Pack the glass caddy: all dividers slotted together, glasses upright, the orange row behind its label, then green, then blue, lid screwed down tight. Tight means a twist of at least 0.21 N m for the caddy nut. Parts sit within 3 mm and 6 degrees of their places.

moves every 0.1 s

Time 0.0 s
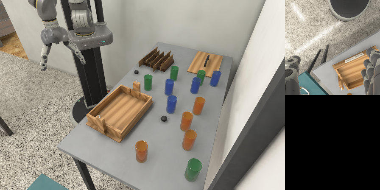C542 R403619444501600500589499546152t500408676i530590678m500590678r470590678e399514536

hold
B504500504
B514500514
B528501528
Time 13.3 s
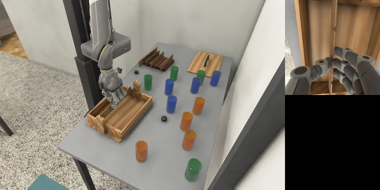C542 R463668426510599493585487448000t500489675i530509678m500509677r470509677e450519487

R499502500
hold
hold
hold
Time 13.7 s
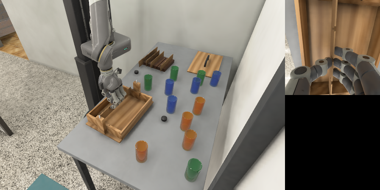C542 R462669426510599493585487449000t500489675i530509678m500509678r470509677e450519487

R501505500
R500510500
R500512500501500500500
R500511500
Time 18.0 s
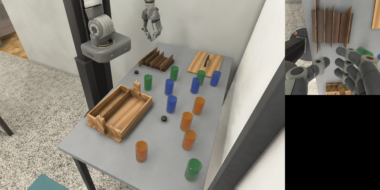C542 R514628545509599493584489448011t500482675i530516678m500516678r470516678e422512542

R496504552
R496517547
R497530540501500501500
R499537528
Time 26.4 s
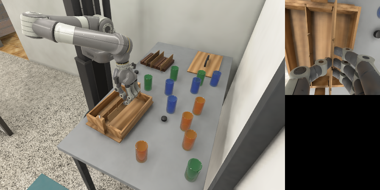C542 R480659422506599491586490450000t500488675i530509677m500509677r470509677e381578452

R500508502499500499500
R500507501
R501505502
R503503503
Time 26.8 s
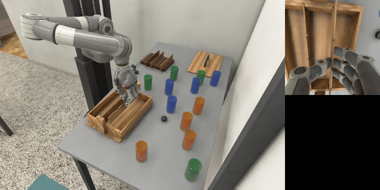C542 R480661423507599490586489450000t500488675i530509677m500509677r470509677e380580452

R502503501501500500500
R500504499503500499500
R499507498503500498500
R499510498502500498500e496512499
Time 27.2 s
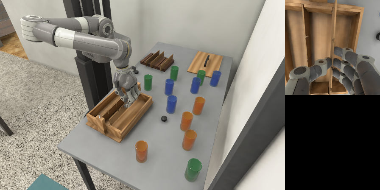C542 R481663423508599493585489449000t500488675i530509677m500509677r470509677e380582451

R499510499e499511498
R500509500
R500507500
R500504500
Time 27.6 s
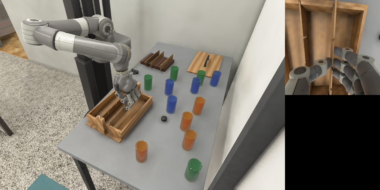C542 R480668423509599494585489449000t500488675i530509677m500509677r470509677e379585451

R498502501
R498501502
R497500502
R498501501
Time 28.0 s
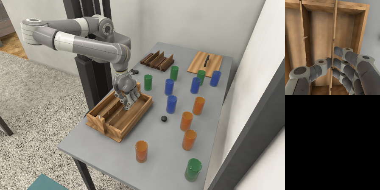C542 R480668423510599493585488449000t500488675i530509677m500509677r470509677e379585451

R499501501
R501500500
R502500500
R502501499
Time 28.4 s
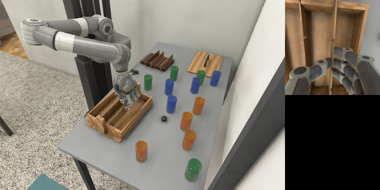C542 R480668423509599494585489449000t500488675i530509677m500509677r470509677e379585451

R502501499
R502501499
R501502500
R499503500
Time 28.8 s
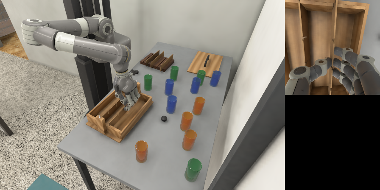C542 R480668423509599494585489449000t500488675i530509677m500509677r470509677e379585451

hold
hold
hold
R500505501499500501500
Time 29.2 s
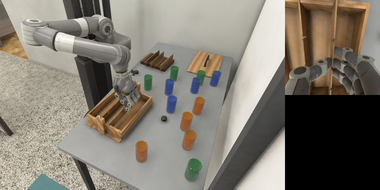C542 R480669423510599494585489449000t500488675i530508677m500509677r470509677e379586451

R500511502
R501513503499500501500
R501512503i500488495r500488495e501507497
R501513503499499501500
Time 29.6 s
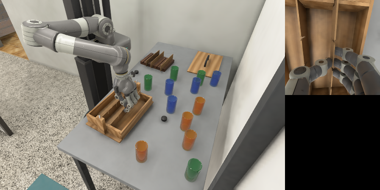C542 R480671422509599492585488449000t500490674i530509677m500509677r470509677e379586450

hold
hold
R501505502
R501499503
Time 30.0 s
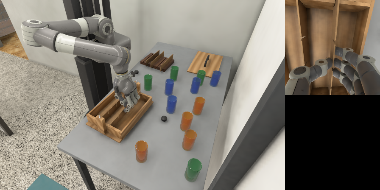C542 R480671422509599492585488449000t500490673i530509677m500509678r470509678e379586451

R501493503
R500487504
R500485502
R500485500e502494501
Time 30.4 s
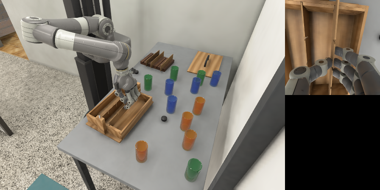C542 R480666423509599492586488450000t500489674i530510678m500509678r470509678e379583451

R500484499e502494501
R500483499e502492502
R500484500e500492503
R500487500e501493502
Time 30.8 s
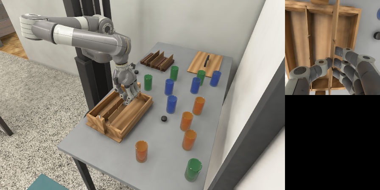C542 R480659423508599492585489449000t500489674i530510678m500509678r470509678e379580453

R500495499496500502500e503494500
R501504500493500503500e504494499
R501510501492500503500
R500510501493500502500
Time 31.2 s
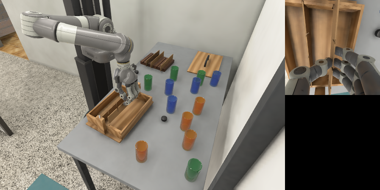C542 R480661423505598482586487450000t500489674i530510678m500509678r470509678e381577452

R500507501496500501500
hold
hold
hold
R500493500
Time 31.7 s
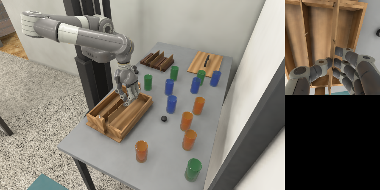C542 R480662423504598480586486451000t500489674i530510678m500509678r470509678e381577452

R500488500
R499491500500500499500
R499496499501500498500
R499499499
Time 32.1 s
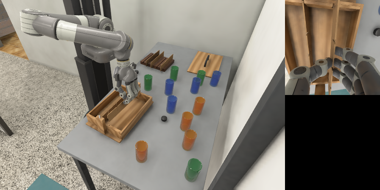C542 R480658423506598481586485451000t500489674i530510678m500509678r470509678e380576454

hold
hold
hold
R500503500500499500500
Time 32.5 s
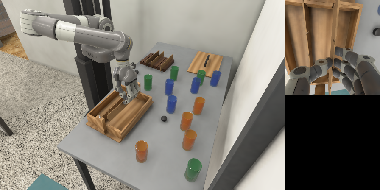C542 R480658423506598481586485451000t500489674i530510678m500509678r470509678e380576454

R500506501
R501507501
R501506500
R501505501
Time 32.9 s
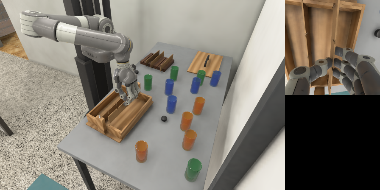C542 R480660423506598481586485452000t500489674i530510678m500509678r470509678e380577453

R501503503501500500500
R501503502
R500504499502500499500
R499507498503500498500e495512499
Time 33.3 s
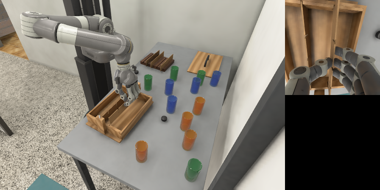C542 R480663424507598483586486451000t500489674i530510678m500509678r470509678e380578453

R498510498e495513499
R498511499501500499500
R499510500
R500506500
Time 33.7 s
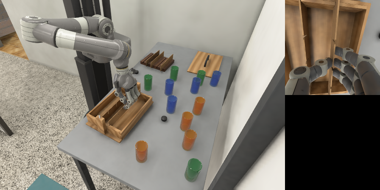C542 R480667423508599485586485451000t500489674i530510678m500509678r470509678e379583452

R500504500
R499502501
R498500501
R498500501
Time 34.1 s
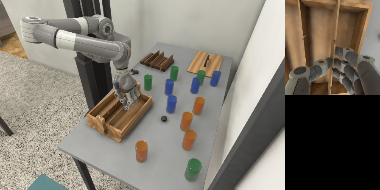C542 R480668423509599485586485451000t500489674i530510678m500509678r470509678e378583452

hold
R500500501
R501500500
R502501499
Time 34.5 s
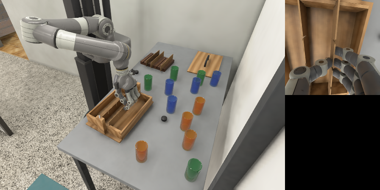C542 R480668423509599485586485451000t500489674i530510678m500509678r470509678e379583452

R502501499
R502500499
R501500499
R500501500
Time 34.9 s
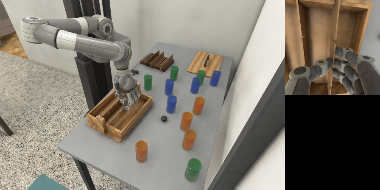C542 R480668423508599485586485451000t500489674i530509678m500509678r470509678e379583451

R499502501
R498502501
hold
hold
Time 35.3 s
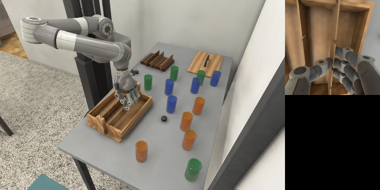C542 R480669423509599485586485451000t500489674i530510678m500509678r470509678e379583452

R500505500
R500510501
R499511500
R499510500t500520490i500486494r500489495
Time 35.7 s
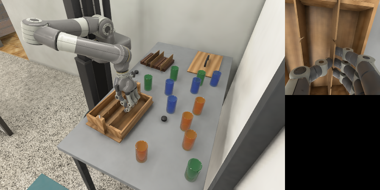C542 R480672423508599485586485451000t500489674i530510678m500509678r470509678e379585451

R499506500
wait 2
Rt500515493i500489496m500491496r500491497
Rt500505498i500496499m500497499r500497499
R500501500500500501500t500499500i500501500m500501500r500501500
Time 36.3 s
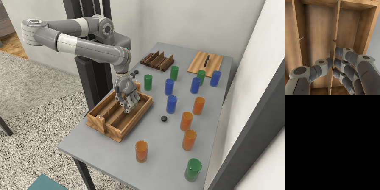C542 R480674423509598485586485451000t500489674i530510678m500510678r470510678e379585451

R500501500t500498500i500502500m500502500r500502500
Rt500497500i500503500m500503500r500503500
Rt500497500i500503500m500503500r500503500
Rt500497500
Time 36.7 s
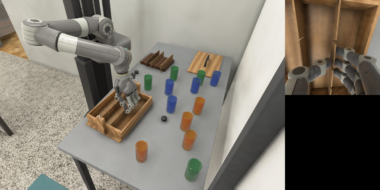C542 R480674423508599485586486451004t500486674i530513678m500513678r470513678e379585451

R501498500i500503500m500503500r500503500e500503499
R502488502t500498501e499498501
R504477507t500497502r500502500e500489503
R510471519e504485501
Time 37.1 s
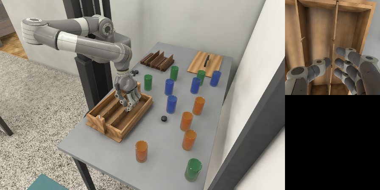C542 R480669424508599485586486451009t500483675i530516678m500516678r470516678e379583451

R516470530501500500500t500498501
R520471536
R522472539502500500500e518486493
R522472540e520489491
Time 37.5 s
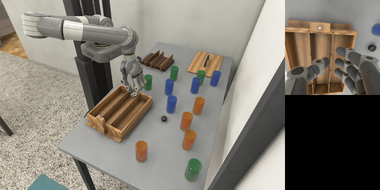C542 R489656439508599486586486451011t500482676i530516678m500516678r470516678e385576450

R522474540502501500500e523489490
R523476540e527489489
R524479541502500500500e531491488
R525485544e536493486
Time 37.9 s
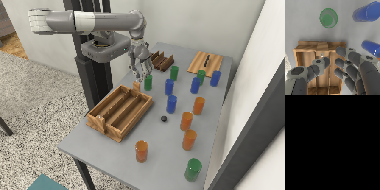C542 R498645457508599487585487450011t500482676i530516678m500516678r470516678e397571445

R526491547502500500500e542494485
R526497548e546496485
R525500546502500500500e550498487
R524502546e552500488
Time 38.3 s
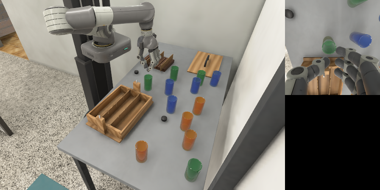C542 R509643478507599489585488449011t500482676i530516678m500516678r470516678e417569439

R524503548502501499500
R525505548
R526505546502500500500e559501500
R526506546e561504503
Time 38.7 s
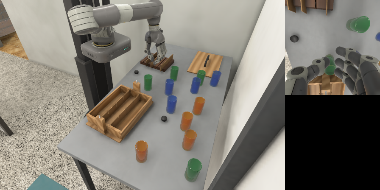C542 R519644496508599490585488448011t500482676i530516678m500516678r470516678e444568438

R524507546502500499500e558504508
R522511546502500499500e556506511
R521515546502500499500e556509514
R522519544502500499500e555511518
